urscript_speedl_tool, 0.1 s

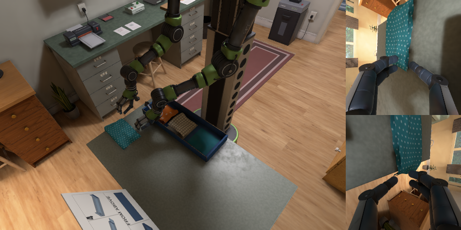R -358 908 804, -47 67 -57, -48 -74 -47, 23, tips 0 -20 146, 12 19 146, -12 19 147. L -238 908 680, -72 64 -27, 49 74 47, 22, tips 0 20 146, 12 -19 147, -12 -19 147. Base. Camera 950, -5 77 64, 100 7 0

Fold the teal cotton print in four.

speedl(in_tool([-0.022, 0.092, -0.093, 0.01, 0.05, -0.06]), a=5) # right
rq_move(157) # right
set_thumb([0.000, -0.080, 0.000]) # right
set_index([0.000, 0.080, 0.000]) # right
set_middle([0.000, 0.080, 0.000]) # right
speedl(in_tool([0.005, -0.116, -0.113, 0.00, 0.00, 0.00]), a=5) # left
rq_move(209) # left
set_thumb([0.000, 0.000, 0.000]) # left
set_index([0.000, 0.000, 0.000]) # left
set_middle([0.000, 0.000, 0.000]) # left
set_base([0.000, 0.000, 0.00])
